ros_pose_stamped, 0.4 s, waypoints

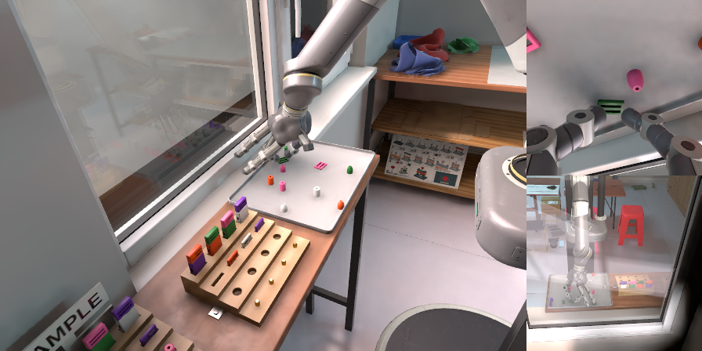R 642 -96 34, 34 -24 -91, 64 76 4, 16, tips 0 -21 176, 30 125 157, 0 18 178, -30 124 157. Camera 271 692 552, 40 -72 -56, -90 -44 -8
pose: {position: {x: 0.6419, y: -0.0955, z: 0.0336}, orientation: {x: 0.339, y: 0.917, z: -0.055, w: 0.203}}
gripper: {position: 0.0161}
thumb: {thumb_x: 0.0000, thumb_y: -0.0211, thumb_z: 0.1756}
index: {index_x: 0.0303, index_y: 0.1249, index_z: 0.1567}
middle: {middle_x: 0.0000, middle_y: 0.0183, middle_z: 0.1780}
ring: {ring_x: -0.0303, ring_y: 0.1243, ring_z: 0.1568}

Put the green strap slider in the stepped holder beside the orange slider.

pose: {position: {x: 0.6420, y: -0.0955, z: 0.0315}, orientation: {x: 0.339, y: 0.917, z: -0.055, w: 0.204}}
gripper: {position: 0.0122}
thumb: {thumb_x: 0.0000, thumb_y: -0.0181, thumb_z: 0.1755}
index: {index_x: 0.0303, index_y: 0.1253, index_z: 0.1570}
middle: {middle_x: 0.0000, middle_y: 0.0143, middle_z: 0.1779}
ring: {ring_x: -0.0303, ring_y: 0.1244, ring_z: 0.1568}
